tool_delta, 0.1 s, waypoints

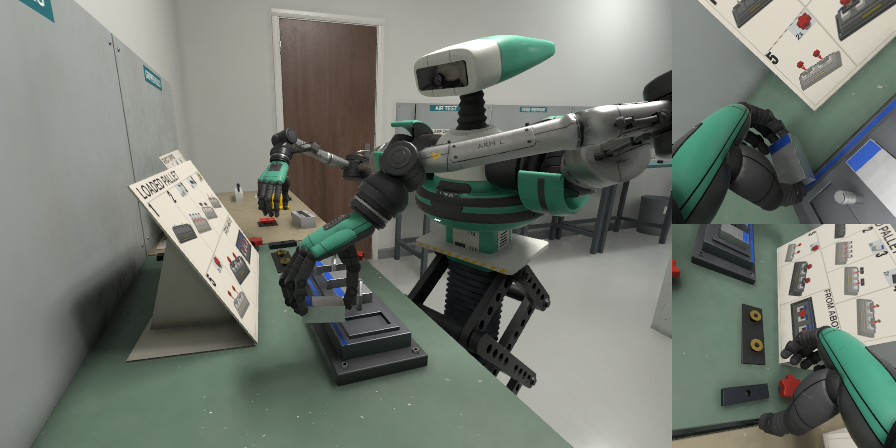R -163 220 975, 0 100 0, -19 0 -98, 71, tips 15 4 125, 21 91 126, 4 90 125, -12 91 122, -27 89 109. L -20 240 456, -4 99 -10, 99 5 10, 55, tips 15 -12 125, 21 -82 125, 4 -83 125, -13 -76 122, -27 -79 109. Base. Camera 335, 0 26 96, 100 0 0

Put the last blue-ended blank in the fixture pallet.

R500501500500501500499t500500500m500499500l499503498 L509546494500494480486t501487499i500507499m500505499r500500500l500500500 B501500500
